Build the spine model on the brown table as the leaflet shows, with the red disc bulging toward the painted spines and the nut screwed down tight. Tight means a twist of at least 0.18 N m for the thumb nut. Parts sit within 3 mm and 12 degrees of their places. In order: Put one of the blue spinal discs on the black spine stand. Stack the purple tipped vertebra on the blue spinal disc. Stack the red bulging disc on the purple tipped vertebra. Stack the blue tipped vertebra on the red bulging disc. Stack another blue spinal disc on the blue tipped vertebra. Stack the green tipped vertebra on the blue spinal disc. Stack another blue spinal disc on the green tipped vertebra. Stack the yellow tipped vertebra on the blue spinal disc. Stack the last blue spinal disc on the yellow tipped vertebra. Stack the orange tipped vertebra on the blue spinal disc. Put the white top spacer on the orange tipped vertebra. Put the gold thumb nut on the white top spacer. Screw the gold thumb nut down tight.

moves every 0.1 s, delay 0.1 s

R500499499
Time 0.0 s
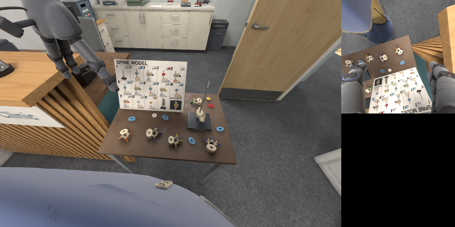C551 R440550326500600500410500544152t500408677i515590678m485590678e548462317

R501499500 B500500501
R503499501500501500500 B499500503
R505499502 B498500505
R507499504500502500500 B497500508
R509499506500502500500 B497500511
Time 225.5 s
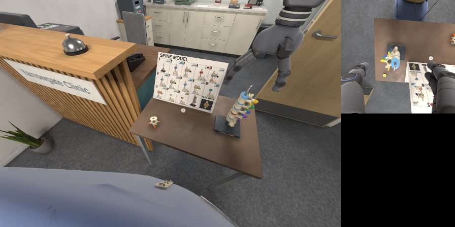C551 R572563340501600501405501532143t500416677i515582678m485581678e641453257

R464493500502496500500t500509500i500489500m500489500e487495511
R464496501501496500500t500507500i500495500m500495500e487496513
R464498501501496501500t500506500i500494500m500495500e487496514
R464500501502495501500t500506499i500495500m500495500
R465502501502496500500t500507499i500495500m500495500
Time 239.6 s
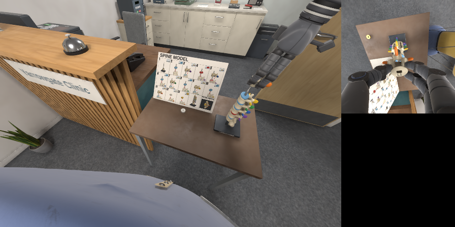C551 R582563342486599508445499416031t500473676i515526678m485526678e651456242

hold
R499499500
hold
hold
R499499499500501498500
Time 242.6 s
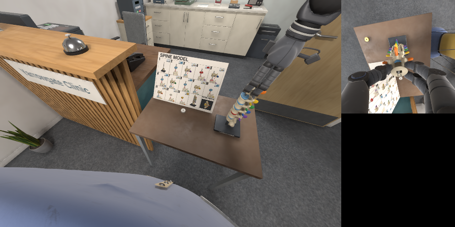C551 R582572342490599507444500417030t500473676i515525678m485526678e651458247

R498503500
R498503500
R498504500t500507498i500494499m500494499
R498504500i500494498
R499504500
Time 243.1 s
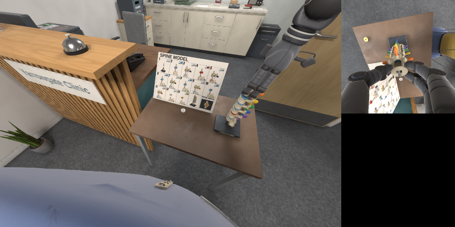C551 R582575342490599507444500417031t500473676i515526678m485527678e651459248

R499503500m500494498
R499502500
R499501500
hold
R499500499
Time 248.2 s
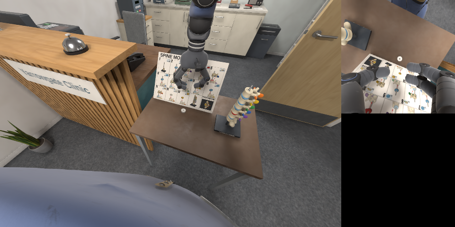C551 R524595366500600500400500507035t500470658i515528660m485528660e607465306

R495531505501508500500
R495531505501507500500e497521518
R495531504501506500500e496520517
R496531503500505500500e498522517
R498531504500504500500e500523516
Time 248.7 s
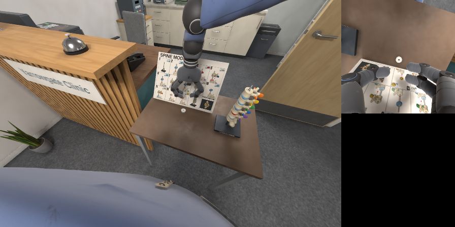C551 R522611368500600500402500518035t500470658i515528660m485528660e606477316

R498532504e500522515
R498531503501501500500e499521514
R499529502
R499525501
R499520501
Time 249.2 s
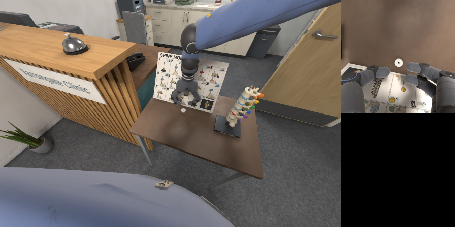C551 R522627370500600500402500521035t500470658i515528660m485528660e605488323

R500514501
R500508501
R499503500
R498501500
hold
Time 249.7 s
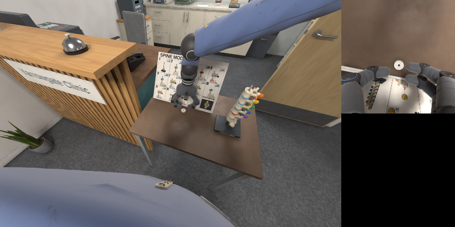C551 R522632370500600500402500521035t500470658i515528660m485528660e605491325

hold
hold
R499502499
R499506500
R499510500e498507504
R499513500e498508505
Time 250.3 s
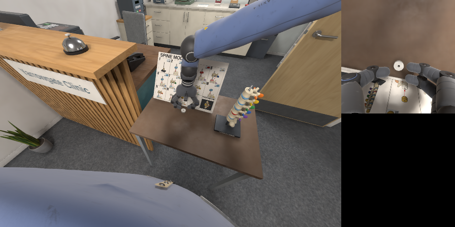C551 R522635371500600500402500521035t500470658i515528660m485528660e604493326

R500514500e499511506
R500514500e500512506
R498512500e499510505
R497508500
R498503499
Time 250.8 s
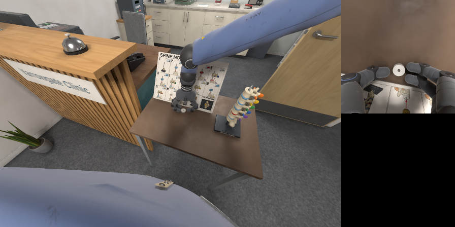C551 R522642371500600500402500521035t500470658i515528660m485528660e603497328

R499500499
hold
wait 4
R499500500
hold
R499501499
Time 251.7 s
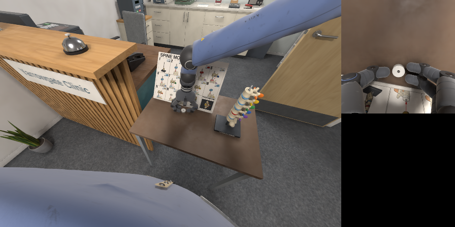C551 R522643371500600500402500521035t500470658i515528660m485528660e603498329

hold
hold
R499500500
hold
hold
hold
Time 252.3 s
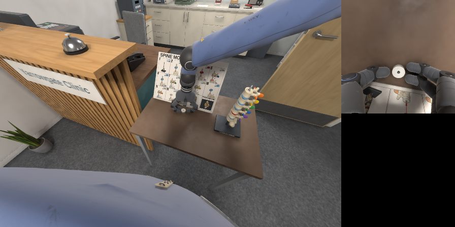C551 R522643371500600500402500521035t500470658i515528660m485528660e603498329

Rt500505500i500495500m500495500
hold
R499500499
Rt500503500i500495500m500495500
R499501500
Rt500502500i500496500m500496500
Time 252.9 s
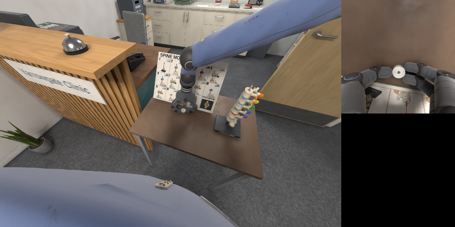C551 R522643371500600500402500521023t500476658i515521660m485521660e603498329

R499500500t500498500i500496500m500501500
Rt500499500i500500501m500500501
Rt500501500i500500499m500499500
R499500499t500504499i500499499m500497499
hold
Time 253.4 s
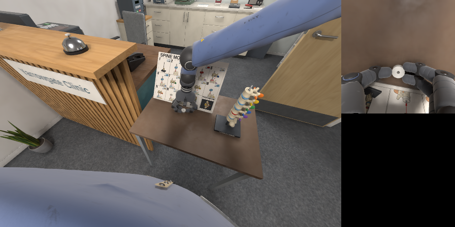C551 R522643371500600500402500521022t500476658i515520659m485520660e603498329

Rt500504499i500497500m500497499
hold
Rm500496499
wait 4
R499499500
R499497500
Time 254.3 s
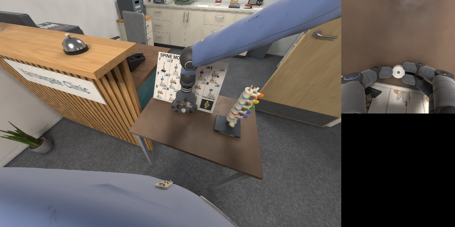C551 R522643371500600500402500521021t500476658i515519660m485520660e604498329

R499495499
R499494499
R499492500
R499491500
R499490499
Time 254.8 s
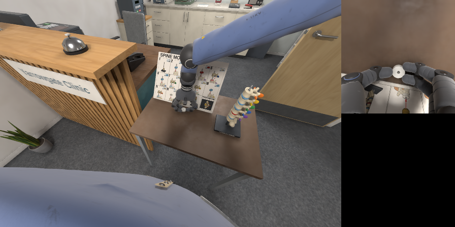C551 R522640371500600500402500521021t500476658i515519660m485520660e604496328

R498490499
R499492500
R499494500
hold
hold
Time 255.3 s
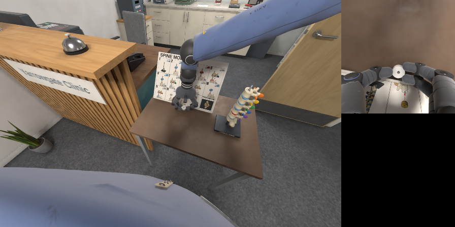C551 R522637371500600500402500521021t500476658i515519660m485520660e604494327

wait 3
R500499500
hold
hold
R499499499
hold
hold
R499494500
R500489499
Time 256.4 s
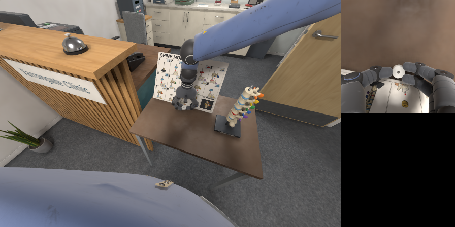C551 R522636371500600500402500521021t500476658i515519660m485520660e605494326

R500484499e501489494
R499479499
R498473499
R499470499
R501468498e503481488
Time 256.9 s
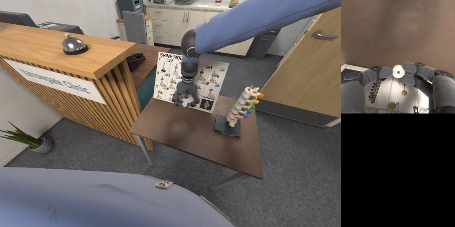C551 R522626370500600501402500521021t500476658i515519660m485520660e606486322

R502466498e503480486
R502466498499501500500e504481486
R503468497
R505469498
R506469498
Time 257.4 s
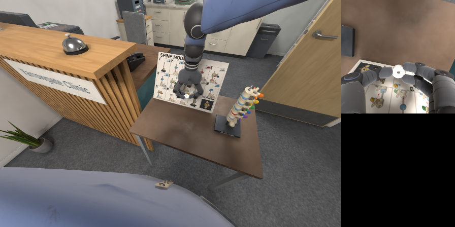C551 R524608369500600500402500522021t500476658i515519660m485520660e608475313

R506468497e505483484
R505468496e503482484
R505469494500501500500e505484484
R507470493
R510471493
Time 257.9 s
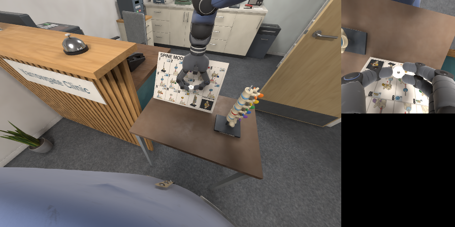C551 R529590367499600500403499522021t500476658i515519660m485520660e612465304

R513471492t500503499i500497498
R514473492499501499500
R516474491e509486479
R517475490
R519475489500501500500t500501500i500498499m500497499
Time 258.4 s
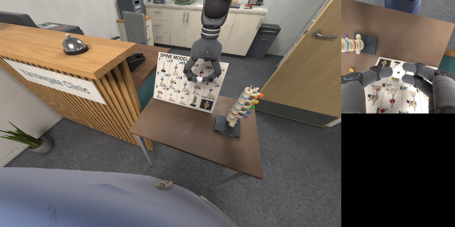C551 R537577363500600500403500523021t500476658i515519660m485520660e618458291

R520477488t500502500
R521479488
R521481488e512491477
R523483488499501499500
R524485488
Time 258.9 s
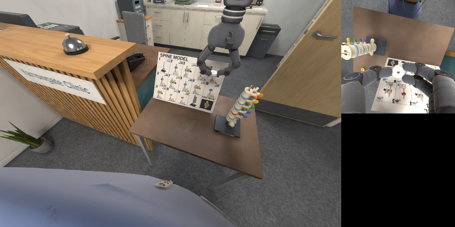C551 R549565357499600500403499524021t500476659i515519660m485520660e626453278

R525489488
R527493487500501499500
R528498487e519502479
R528501486500501500500e520503479
R527504486e521506480
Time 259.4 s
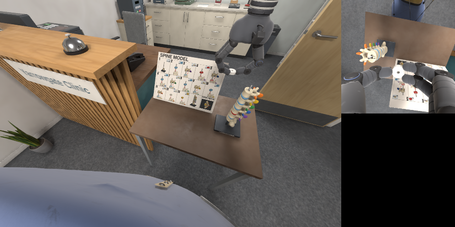C551 R564562350500600501403499526021t500476659i515519660m485520660e637454266

R528507487e522509482
R527509487499501500500e521510483
R522508489
R516507491
R510505494
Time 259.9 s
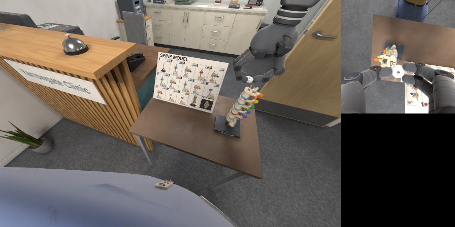C551 R578567343499600500404499527021t500476659i515519660m485520660e646458257

R507504497
R504502499
hold
R499499500
R499499500
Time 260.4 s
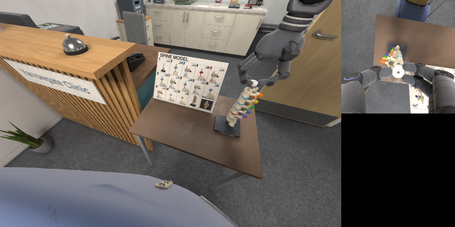C551 R581569342499600500404499527021t500476659i515519660m485520660e648459257

R499499500501500500500
hold
hold
R498499499500500498500
R496499497501500496500
R496499497501500496500
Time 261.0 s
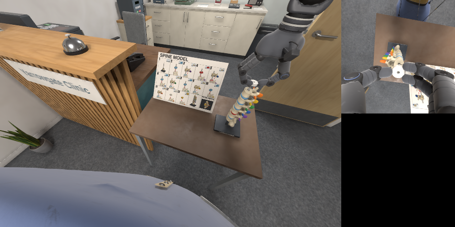C551 R581569342501600501404500527021t500476659i515519660m485520660e647458257

R497499498
R498500499
R499501499
R499501499
hold
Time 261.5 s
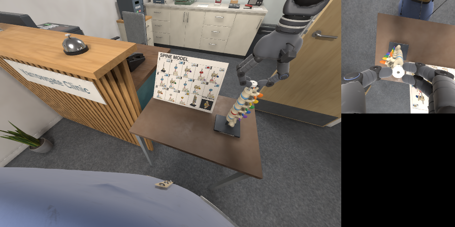C551 R581569342503600501404503527021t500476659i515519660m485520660e646458257

R498500500
R498501500
hold
R499501499
R499501499t500503499i500499500
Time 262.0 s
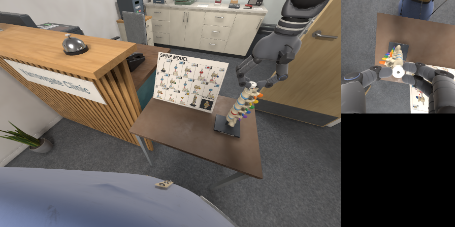C551 R581570342503600501404503527021t500476659i515519660m485520660e646458258

R498502499
R498502500
R498503500
R499503499e500501501
R499503499
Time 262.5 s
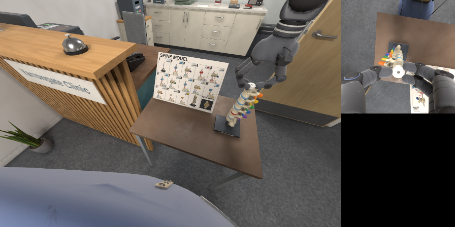C551 R581572342503600501404503527021t500476659i515519660m485520660e646459259

R498502500t500503498
R498503500
R499503499
R499502499
R499501499i500498499
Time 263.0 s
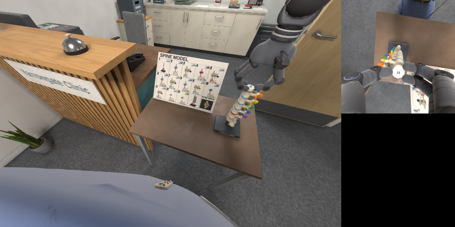C551 R581574342503600501404503527021t500476658i515519660m485520660e647460259

hold
R498500499
hold
hold
Rm500496498
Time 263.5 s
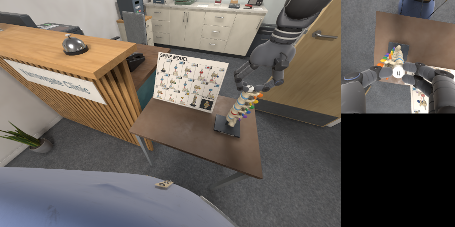C551 R581575341503600501404503527021t500476658i515519660m485520660e647460259

hold
Rt500501499i500499499m500498499
Rt500501500i500500501m500500501
Rt500499500i500502500m500502500
R499499500t500497500i500503500m500503500
Rt500496500i500504500m500504500
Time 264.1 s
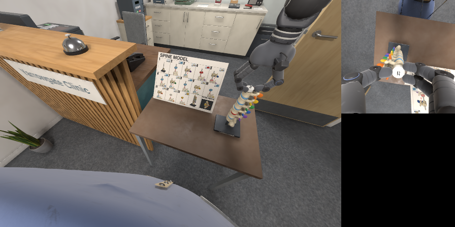C551 R581575342503600501404503527025t500474658i515521660m485522661e647460260

Rt500496500i500506500m500505500
Rt500498500
Rm500502499
hold
Rt500501500
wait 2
R498494499
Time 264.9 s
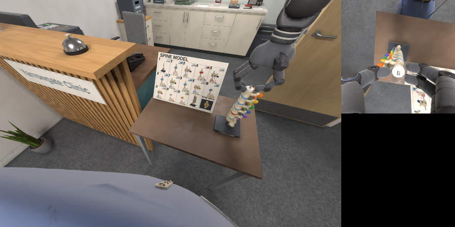C551 R581575342503600501404503527032t500472658i515526660m485526660e647460260

R498489499t500499500i500501500m500501500
R498483499
R499479499
R499480500e495492493
R499486500
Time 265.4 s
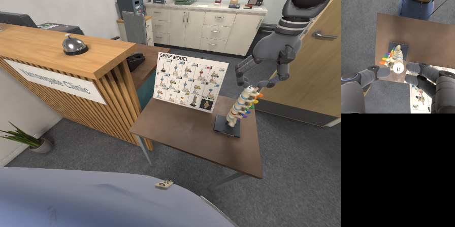C551 R581567342503600502404502527033t500471658i515527660m485527660e645456256

R499493499
R499497500
hold
hold
R502498503500498500500
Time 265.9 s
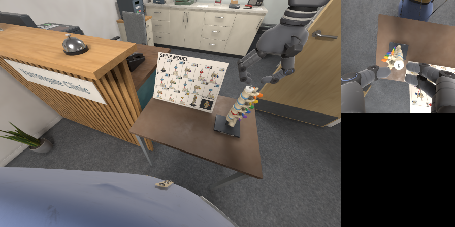C551 R581565342503600501404503527033t500471658i515527660m485527660e645456256

R506497508500495500500
R511496512499493501500
R514496515499490501500
R518495519500487501500e501502501
R522496521500485501500e499501502
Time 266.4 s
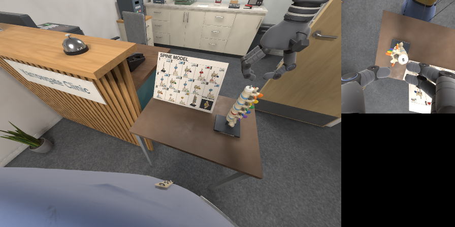C551 R588564349501600500401501511033t500471658i515527660m485527660e645456256

R523498522500484501500e498501506
R523501524500484500500
R523505524500484499500
R523509524501485499500
R523512523501485499500
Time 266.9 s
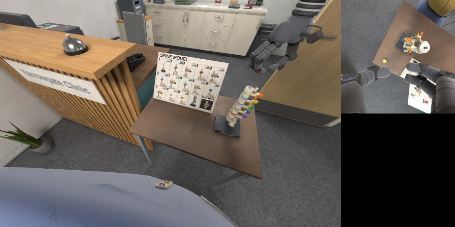C551 R602566362499600500402499481033t500471658i515527660m485527660e644458261

R523514522501485499500e498506514
R520517521501485499500e497507515
R518521520501484499500e499510517
R516523517501484499500e505516517
R513524514501484500500e513525516
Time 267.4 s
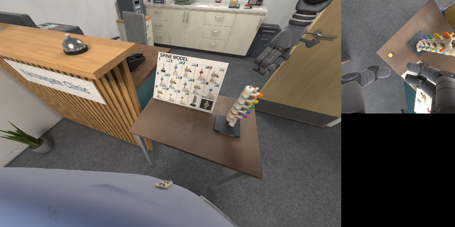C551 R613575373500600499411500455033t500471658i515527660m485527660e643462270

R509525510501484500500e513524514
R506526507501484499500e509519513
R504527506501484499500e513525513
R504532505500484500500e515530513
R505536504500485500500
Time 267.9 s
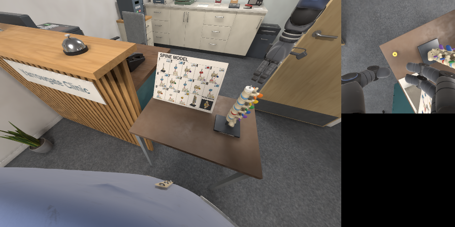C551 R618591378500600500429500430033t500471658i515527660m485527660e650475277

R504536504501485499500e512527512
R502535503501486500500e515532512
R503535502500487500500e512529511
R502536502501487500500e507523511
R499535502501488500500e509528510
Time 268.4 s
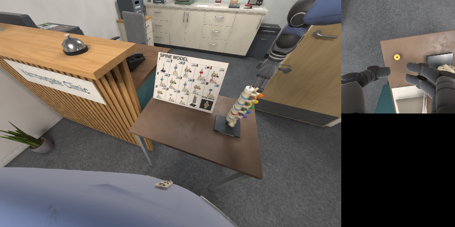C551 R620613380500600499452499412033t500471658i515527660m485527660e655488283

R499534501501489500500e512534510
R501535501501490500500e510531510
R501531501500491499500
R499526500500492499500
R498519500501495500500
